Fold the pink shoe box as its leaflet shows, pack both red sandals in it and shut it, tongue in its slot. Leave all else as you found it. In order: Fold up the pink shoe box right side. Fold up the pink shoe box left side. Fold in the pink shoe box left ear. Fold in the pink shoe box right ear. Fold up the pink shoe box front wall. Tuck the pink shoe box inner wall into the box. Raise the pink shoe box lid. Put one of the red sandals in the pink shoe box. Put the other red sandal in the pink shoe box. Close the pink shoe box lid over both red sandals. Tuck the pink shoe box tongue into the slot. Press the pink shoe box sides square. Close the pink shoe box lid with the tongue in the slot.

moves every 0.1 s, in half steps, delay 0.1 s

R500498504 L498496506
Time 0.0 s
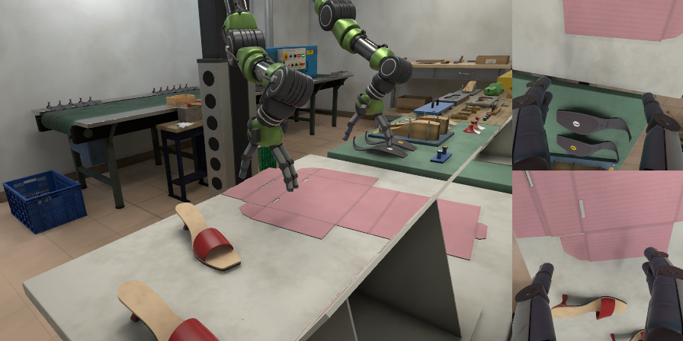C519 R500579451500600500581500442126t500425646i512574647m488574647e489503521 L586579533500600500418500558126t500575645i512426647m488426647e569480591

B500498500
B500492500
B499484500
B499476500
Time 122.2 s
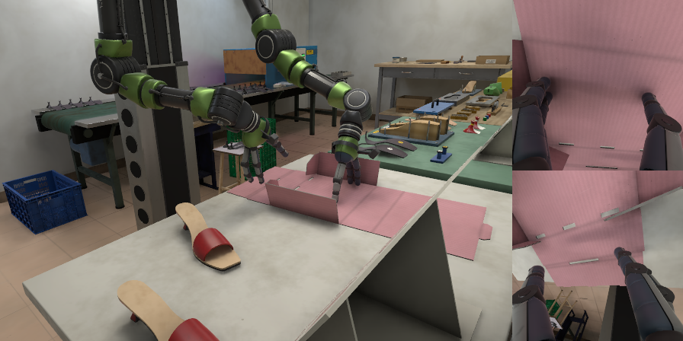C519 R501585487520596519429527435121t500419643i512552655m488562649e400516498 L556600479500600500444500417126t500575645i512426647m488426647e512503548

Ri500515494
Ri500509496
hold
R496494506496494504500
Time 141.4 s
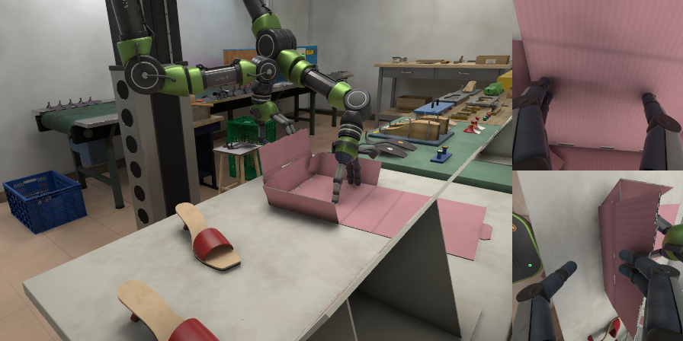C519 R514576514543585469569447451060t500461645i512538647m488538647e420517496 L557600479500600500444500417126t500575645i512426647m488426647e512503547

L500430506508506494500
R496500502 L504420510510504492500t500501500i500499500m500498500
R496500502 L512426522512502492500t500502499i500498499m500497499
L520434532514500492500t500502499m500497499
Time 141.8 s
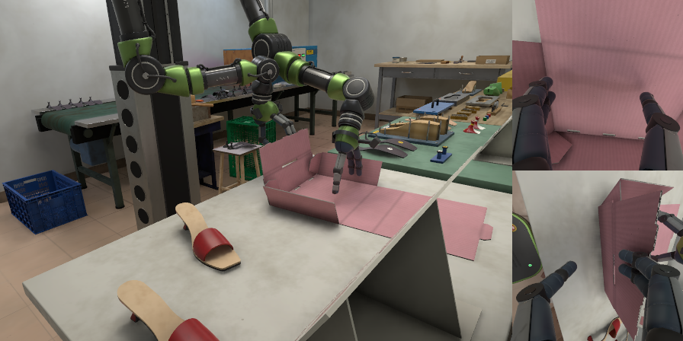C519 R514576514543585469569447451060t500461645i512538647m488538647e420517496 L557589480504600505442506419126t500573646i512428648m488428648e507507552

L530452546514500492500
L538470558512500492500t500501500
L542488566508500494500i500499500
L542504568506500496500
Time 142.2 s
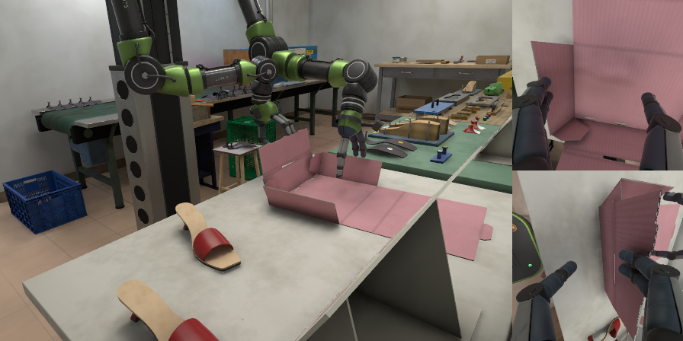C519 R513576514543585469569447451060t500461645i512538647m488538647e420517496 L562581487508599511442514419126t500575645i512427647m488427647e506508554

L534526558
L526548544504500498500
L514566524
L504574512
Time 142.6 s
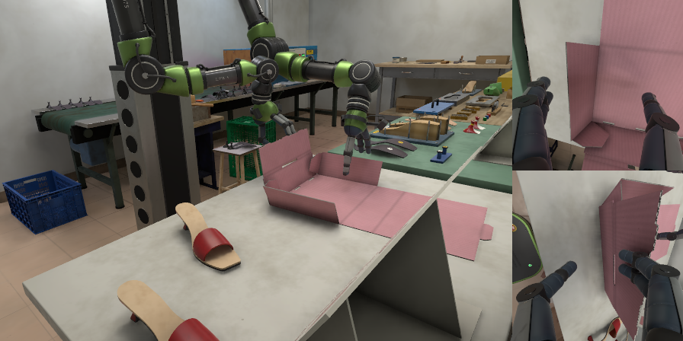C519 R514576515543585469569447451060t500461645i512538647m488538647e420517496 L569586498509599514443517420126t500575646i512426647m488426647e508508557

L498558504
L496536500
L498518498
L496512500
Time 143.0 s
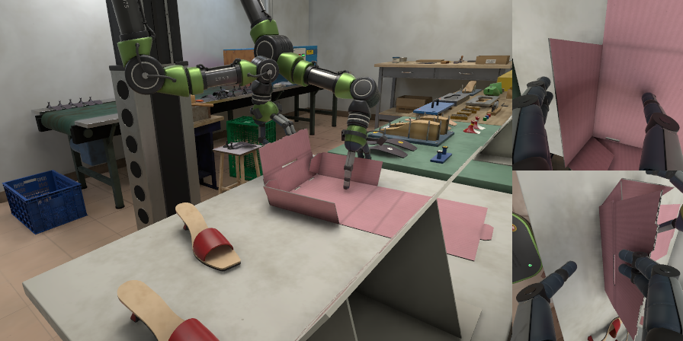C519 R514576514543585469569447451060t500461645i512538647m488538647e420517496 L569595499510598515443518420126t500575646i512426647m488426647e510507556

L496510500
L498510502
hold
hold
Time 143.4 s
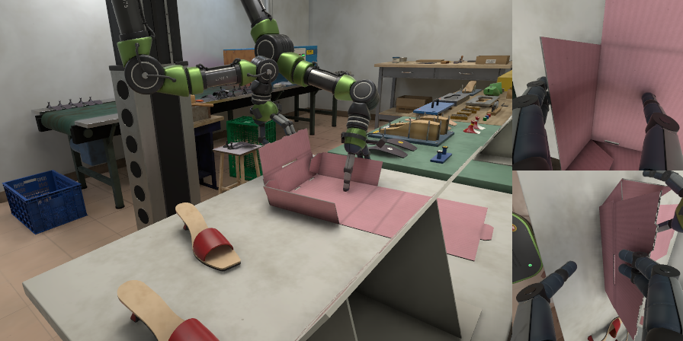C519 R513576515543585469569447451060t500461645i512538647m488538647e420517496 L569597498510599513443517420126t500575646i512426647m488426647e511506555

hold
hold
Li500503500m500504500
Li500516504m500518504
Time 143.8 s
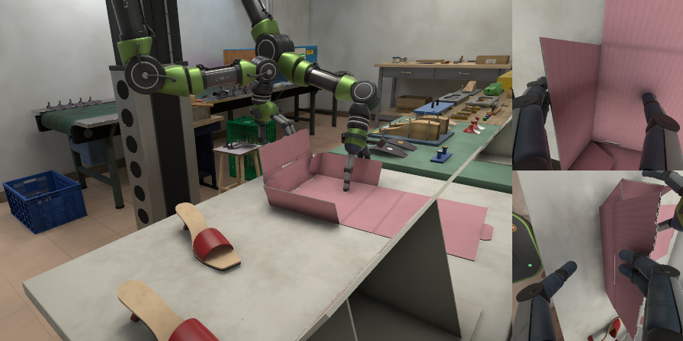C519 R514576515543585469569447451060t500461645i512538647m488538647e420517496 L569597498509599513442515420126t500576645i512426647m488427647e512506555

Li500526506m500526506
Li500526505m500526504
Li500526503m500526502
Li500520500m500520500
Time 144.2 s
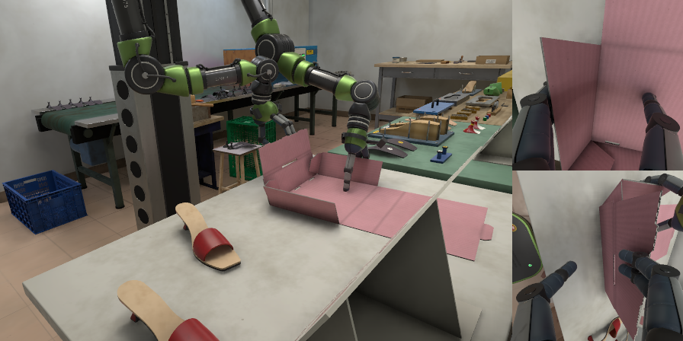C519 R514576515543585469569447451060t500461645i512538647m488538647e420517496 L569597498509599512442515420103t500576645i512455653m488456652e512506555

Li500515499m500516498
Li500513497m500511497
Li500512497m500510497
Li500511496m500509496
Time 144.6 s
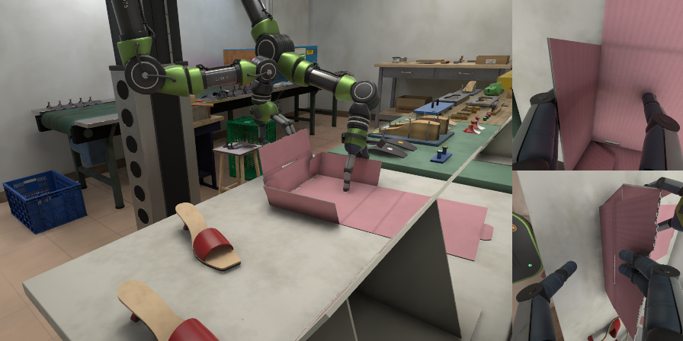C519 R514576515543585469569447451060t500461645i512538647m488538647e420517496 L569597498509599513442515420087t500576645i512471651m488472650e512506555

Li500509496m500507496
Li500506496m500503498
Li500504496
Li500501497m500499500
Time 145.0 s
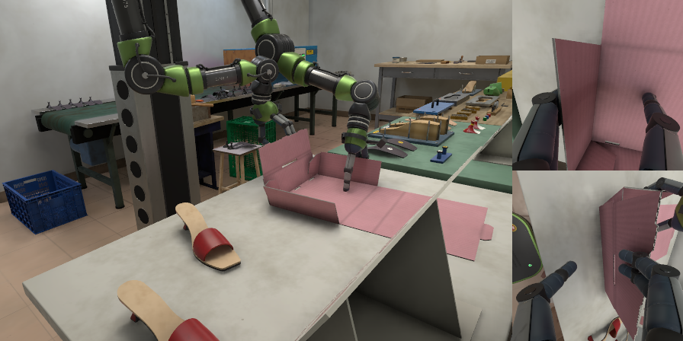C519 R514576515543585469569447451060t500461645i512538647m488538647e420517496 L569597498509599512442515420078t500576645i512481646m488480646e512506555

Li500498499
L496506500i500495501
Li500505502m500508500
Li500507502
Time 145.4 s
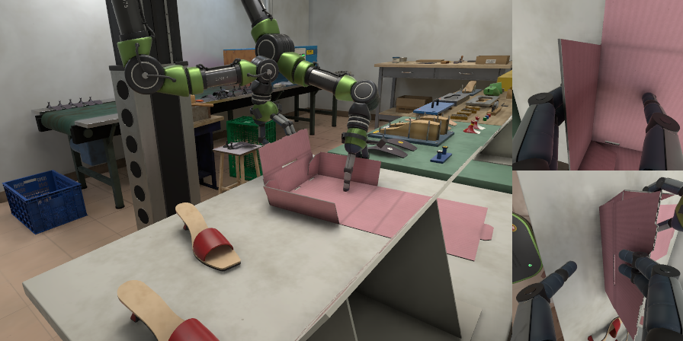C519 R514576515543585469569447451060t500461645i512538647m488538647e420517496 L569597498509599512442515420078t500575645i512479646m488480646e512506555

hold
Li500505500m500507500
Li500506499m500508499
Li500507499m500509499
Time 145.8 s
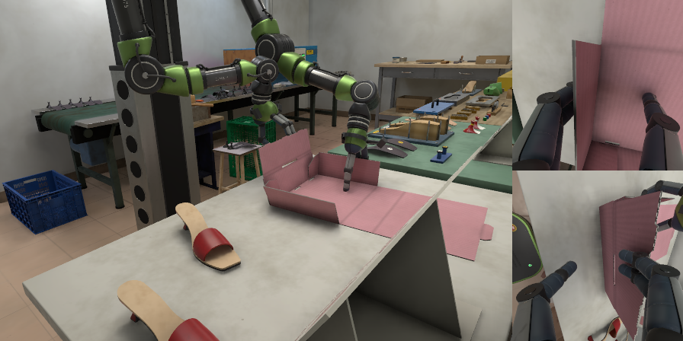C519 R514576515543585469569447451060t500461645i512538647m488538647e420517496 L569597498509599513442515420072t500576645i512486647m488487647e512506555

Li500507499m500508498
Lm500505498
Li500502499m500502497
hold
hold
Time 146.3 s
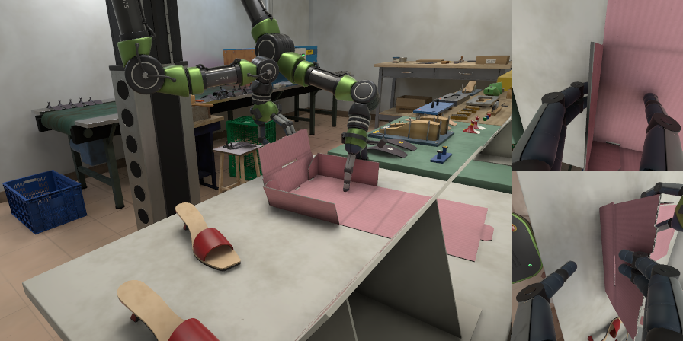C519 R514576515543585469569447451060t500461645i512538647m488538647e420517496 L569597498509599513442516420070t500577645i512490646m488490645e512506555

R504496490 L496508502i500495500m500496501
R510492482502500502500 Li500493501m500493503
R518490476504500504500 Li500492501m500491504
R522492476 Li500498500m500498501
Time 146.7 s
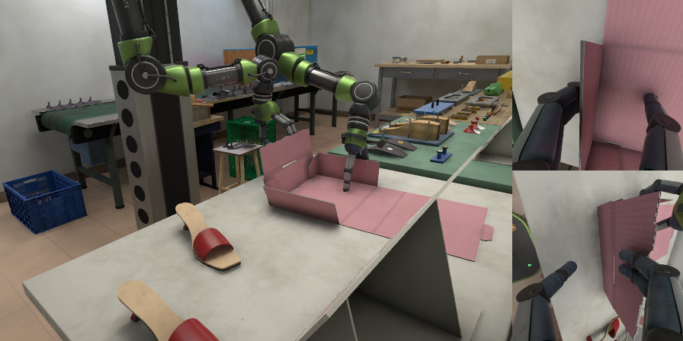C519 R515575513542585469569448450060t500461645i512538647m488538647e420517496 L569597498509599512442515420074t500577645i512486647m488486647e512506555

R516496484 L496508502i500502500m500502499
R508498492502500502500
R502498498 Li500503500m500503499
hold
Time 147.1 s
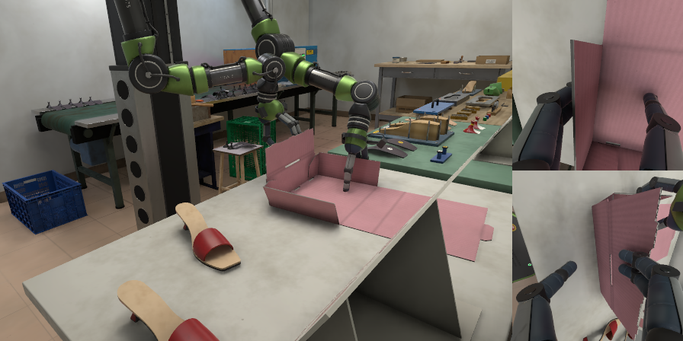C519 R517575510541586471570450449060t500461645i512538647m488538647e423517496 L569597498509599512442515420074t500577645i512486647m488485647e512506555

hold
R494498494 L496506500508500494500
R490498488 L496502498512500492500
R486498482 L494500498514500490500i500502499m500502499
R486500480 L494500498516500490500i500503499
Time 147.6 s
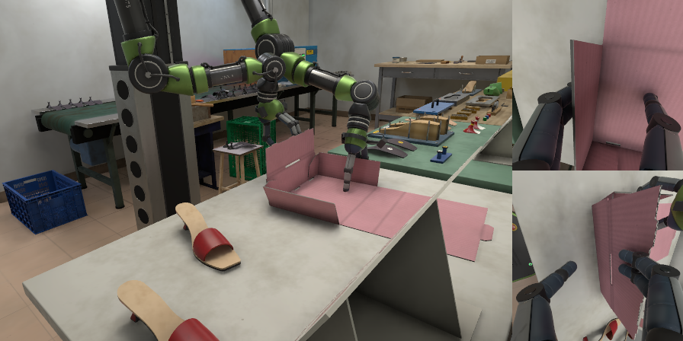C519 R517574510541587471570450449060t500461645i512538647m488538647e423517496 L569597498510599513442516420074t500577645i512486647m488486647e511506555

R486500480 L494500498516500490500i500504498m500503499
R486500480 L494500500516500490500m500504499
R486500482 L494500500514500488500
R486500482 L494500500514498488500i500502499
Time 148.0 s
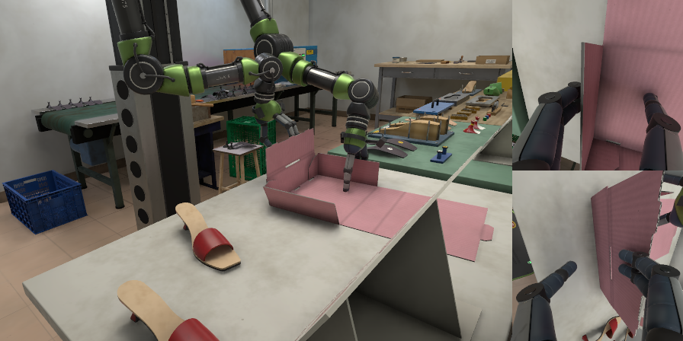C519 R515574506541587471570450449060t500461645i512538647m488538647e420517495 L569595498513597519443523421072t500577645i512488646m488488646e510506554

Li500501500m500501500
L496504500510498494500
hold
hold
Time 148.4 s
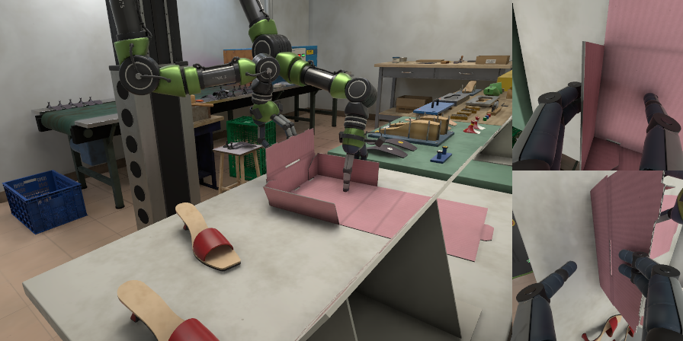C519 R513574504541587471570450449060t500461645i512538647m488538647e418517494 L569594498516596522444528422073t500577645i512487647m488487647e509506553

L498508502506500496500
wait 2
L496508502i500499500m500500499
Lm500499499
hold
R498500498 Li500501500
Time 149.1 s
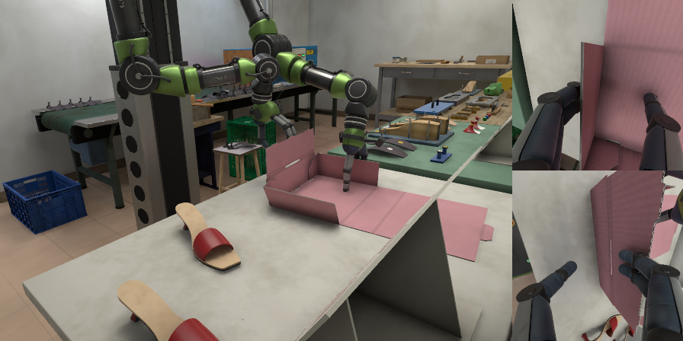C519 R513574504541587471570450449060t500461645i512538647m488538647e418517494 L569594497516596522444528422074t500577645i512486647m488486646e509506553

Lm500501500
Li500501500
hold
Li500502499
Lm500502500
Li500503499m500503500
R502496490500498500500 Li500503499
R508492476500498502500 Lm500503500
R514490468502498504500 Li500503499m500503499
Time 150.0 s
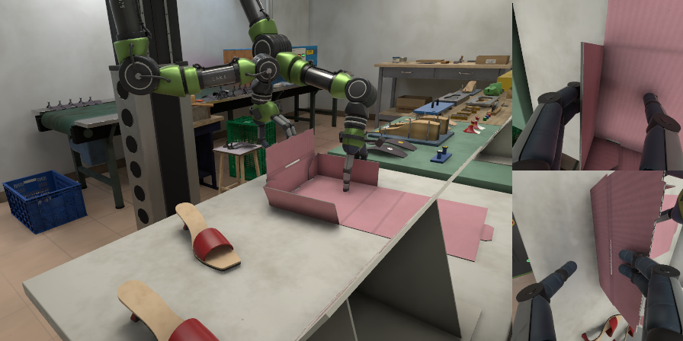C519 R513574504541587471570450450060t500461645i512538647m488538647e418517494 L569594497516596523444528422073t500577645i512487647m488487647e509506553

R518490472504498504500
R520490478
R522492482502500502500
R522494482500500502500
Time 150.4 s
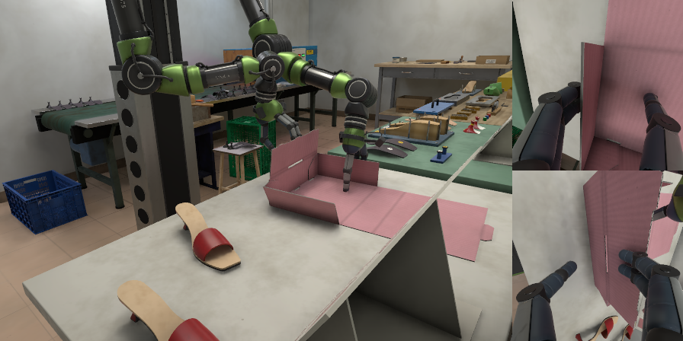C519 R516573499540588473572452450060t500461645i512538647m488538647e421517494 L569594498516596523444528422073t500577645i512487647m488488647e509506553

R520498482502500504500
R520500484502500504500i500501499
R520502486504500504500m500502500
R516504488502500504500i500503500m500504500
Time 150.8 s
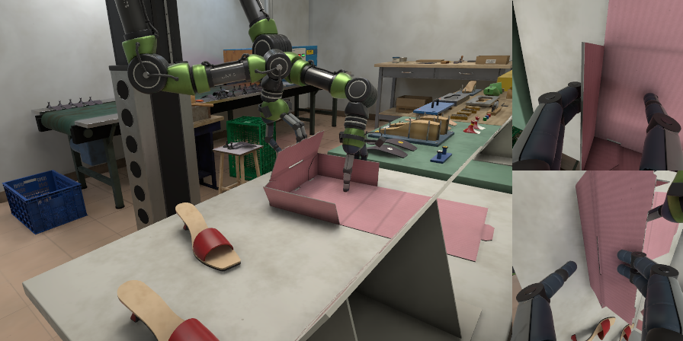C519 R519572496538589474573454449058t500461645i512536647m488536646e425517494 L569594497517596523444528422073t500578644i512488646m488488647e509506553

hold
Ri500504501m500506501
Ri500505501
Rm500507501
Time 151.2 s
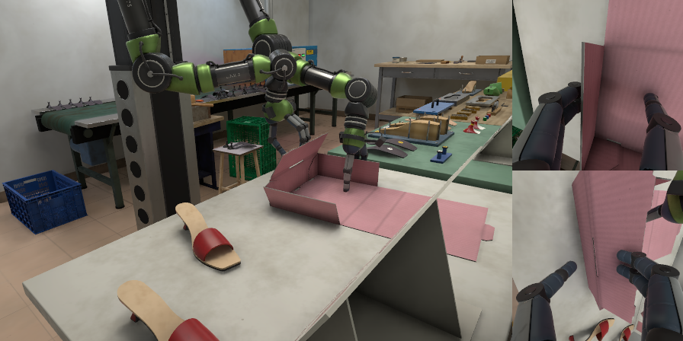C519 R521573495536590475574456449057t500461645i512536646m488535646e428516494 L569594497517596523444528422073t500578644i512488646m488488647e509506553

Ri500506501
R500500500m500507501
R492498506500500498500
R484496512498500496500i500506500m500507500
R476498518i500506500m500507500
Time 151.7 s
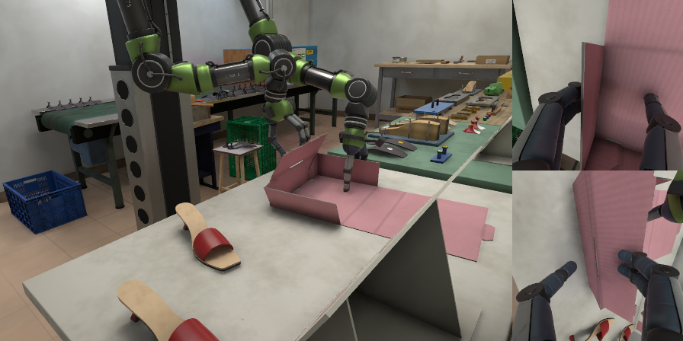C519 R520572496537589474573455449060t500461645i512538647m488538647e426516494 L569594497517596523444528422073t500578644i512488646m488488647e509506553

R472500522496500496500
R470504522496500494500
R470506522i500502500
R478506514i500498500m500501500 L496510504504500498500
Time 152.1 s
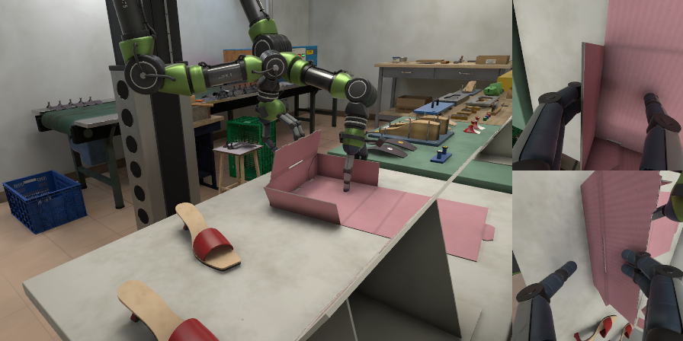C519 R516573499539588472572452450064t500461645i512542647m488542647e422517494 L569594497517596523444528422073t500578644i512488646m488488647e509506553

Ri500496500m500499500 L496512506502500500500
R496500502m500497500 L498514506500500502500
Rm500496500 L498514508500500502500i500499500m500499500
Rm500496500 Li500498501m500497500
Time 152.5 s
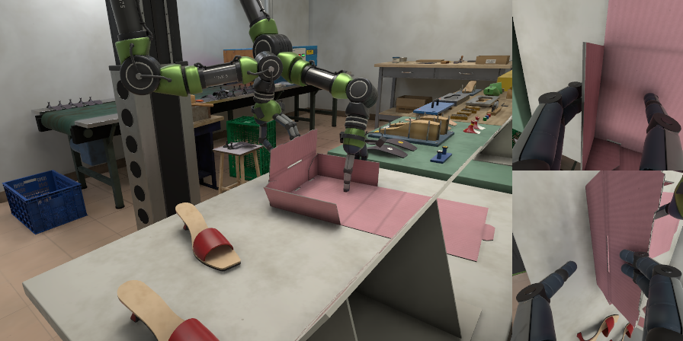C519 R514573500540587472572451450062t500461645i512539647m488541647e419517494 L569595497515597521444525421072t500578644i512488646m488488647e510506554

Ri500499500 L496510506i500497501m500496500
L496508504504502498500i500499500m500499500
hold
Li500501500
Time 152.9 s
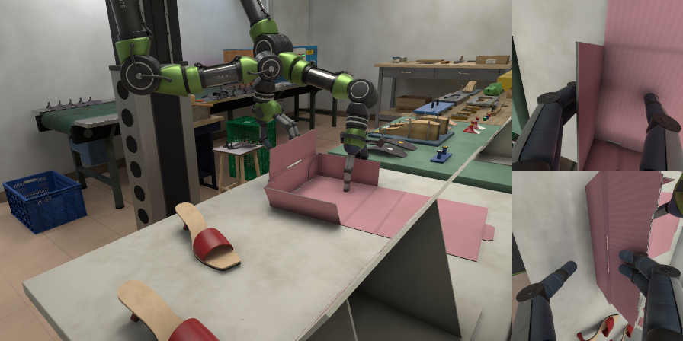C519 R514573500540587472572452450060t500461645i512538647m488538647e419517494 L569595498514597519443523421075t500578644i512486647m488486647e510506554

Lm500501500
L494506504506500496500
L494504504510500494500
hold
Li500502499m500501500
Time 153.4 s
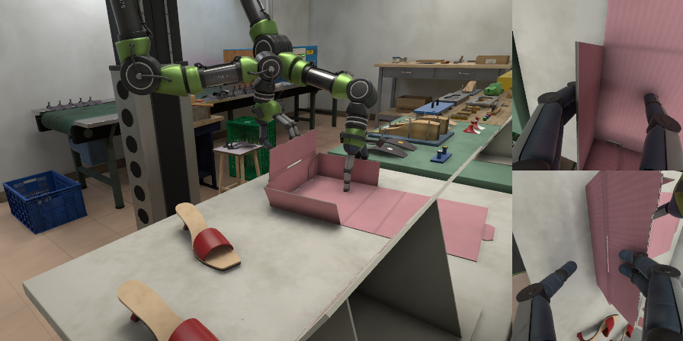C519 R514573500540587472572452450060t500461645i512538647m488538647e419517494 L569595497515597520444525421075t500578644i512486647m488486647e510506554

L496506504508500496500m500502500
Li500504498m500503499
Lm500502499
hold
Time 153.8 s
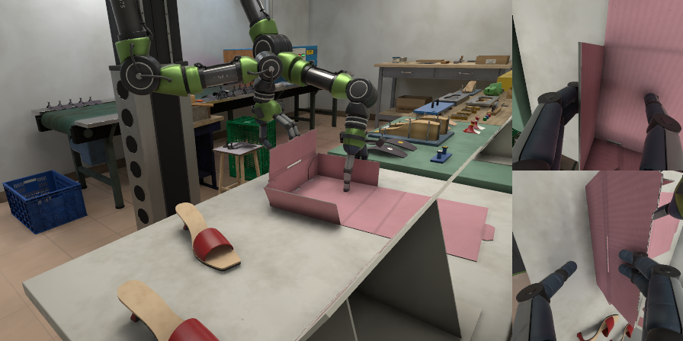C519 R514573500540587472572452450060t500461645i512538647m488538647e419517494 L569595498516596521444526421073t500578644i512488646m488488646e510506553

hold
R508498494 L496510504i500501500m500499501
R518494488502500502500 Lm500499500
R524494482
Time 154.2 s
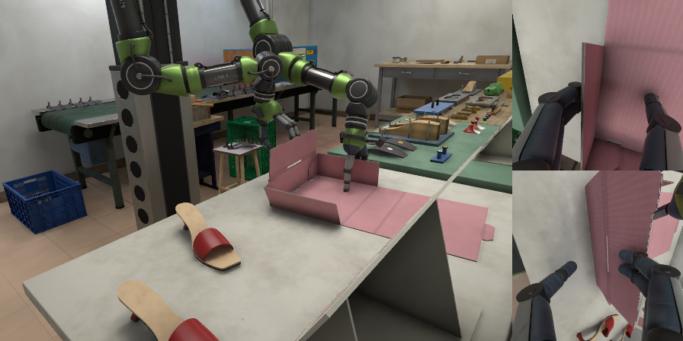C519 R515573499540588472572452450060t500461645i512538647m488538647e420517494 L569595497516597521444526421073t500578644i512488646m488487647e510506553

R526496482
R528502480502500504500
R528504478504500506500
R528506478506500508500m500502500
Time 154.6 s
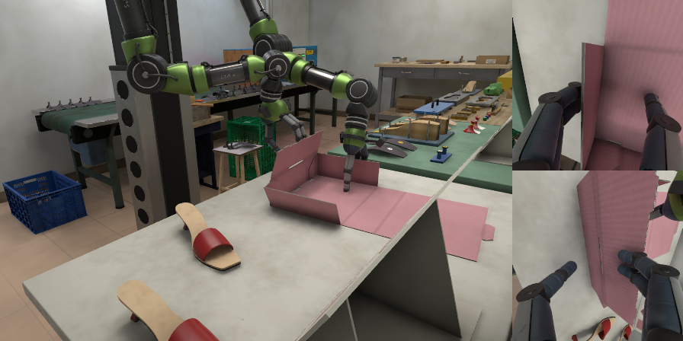C519 R519573497538589473573454449058t500461645i512536647m488536647e424517494 L569595497515597521444526421073t500578644i512488646m488487646e510506553

R526508478
R524512478504500506500i500503500m500504500
R524518478504500506500i500505500
R522522478504500506500i500506501m500506501
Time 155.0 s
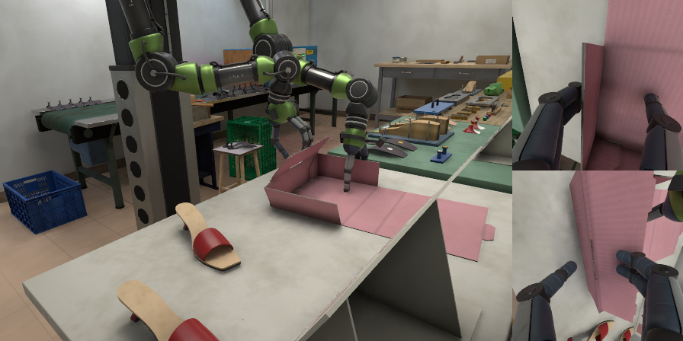C519 R524575493534591476575458448056t500461645i512534646m488534646e432515494 L569595497516597521444526421074t500578644i512488646m488487646e510506553

R520524480504500508500i500507501m500507501 Li500499500
R516526480506500508500i500507501m500507501 Li500498501
R514524482i500507501m500507501 Li500497501
R508520488 Li500499500
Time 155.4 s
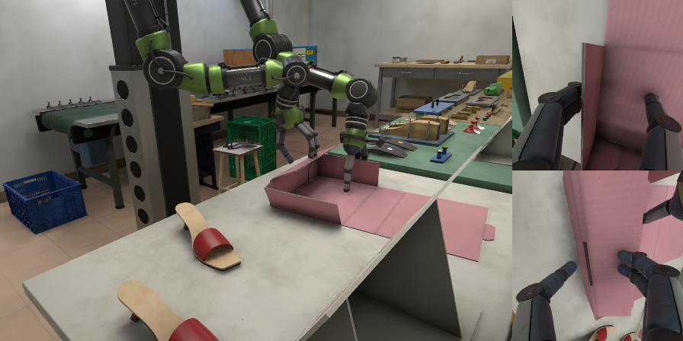C519 R527578490531593479576462447059t500461645i512537646m488537646e436514493 L569595497516597521444526421074t500578644i512487647m488487646e510506553

Rm500505501
Li500501500
Rm500503500
Ri500501500
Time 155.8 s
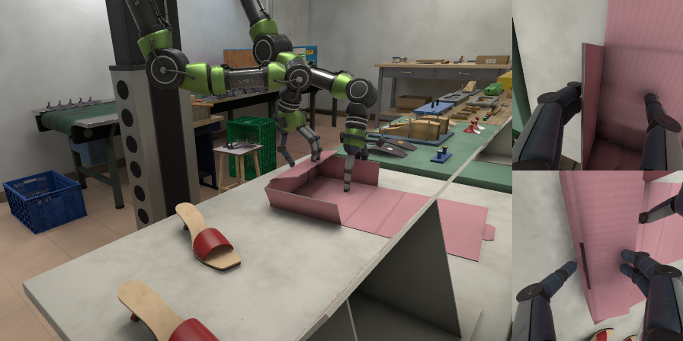C519 R527580489531593479576463447063t500461645i512541647m488541647e438514493 L569595497515597521444526421074t500578644i512487647m488487646e510506553

Rm500502500
R500504498502500502500i500499500m500501500 L496510506504500498500
R502508500502500504500i500499500m500499500 L496512506502500500500
R502510500504500506500i500498500
R502510500504502506500m500498500
R500512500504500506500i500498500 L496510506
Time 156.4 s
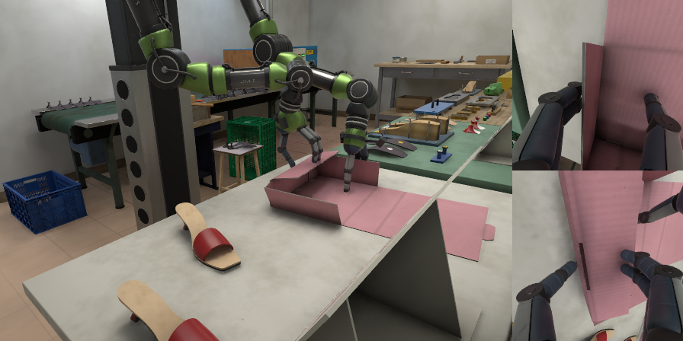C519 R528580489529594480577465447063t500461645i512540647m488541647e440513492 L569595497514597519444524421074t500578644i512487647m488487646e510506554

R500514500504500506500i500498500m500498500
R500516498i500497500m500497500
R500516500504500504500
R500514500502500504500i500497500m500497500
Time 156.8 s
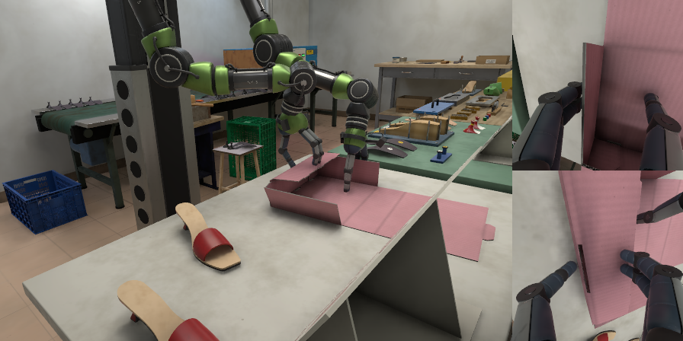C519 R528582489527594481577467446062t500461645i512540646m488540646e441513492 L569595497514597519444524421074t500578644i512487647m488487646e510506554

R498514500504500506500m500497500
R498512500i500497500
R498510502m500497501
Ri500497501
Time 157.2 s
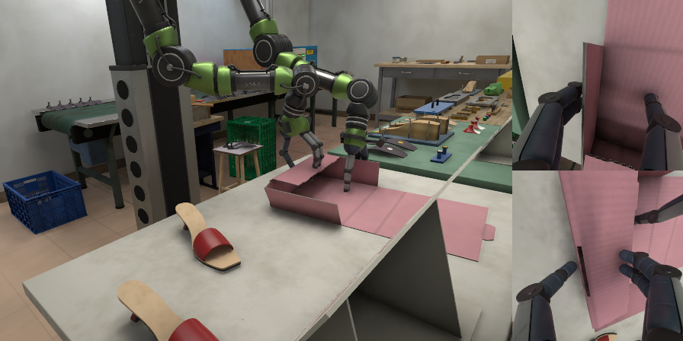C519 R528584489525595483578470445061t500461645i512538646m488539646e443512492 L569595498514597519444524421074t500578644i512487647m488487646e510506554

hold
Rm500497500
hold
R498504502t500503500i500496500m500495499
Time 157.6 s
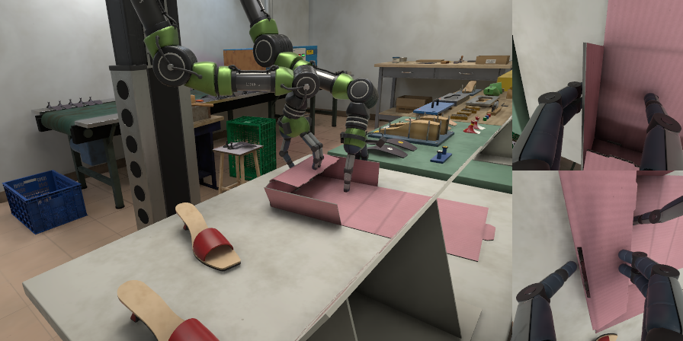C519 R528584489525595483578470445060t500461645i512538647m488538647e443512492 L569595498514597519444524421074t500578644i512487647m488487646e510506554

R498508502502500504500t500506499i500495499
R498512502504500506500t500513498i500489498m500490498
R498516502t500519496i500483497m500484497
R498516502504500506500t500511498i500489498m500490498
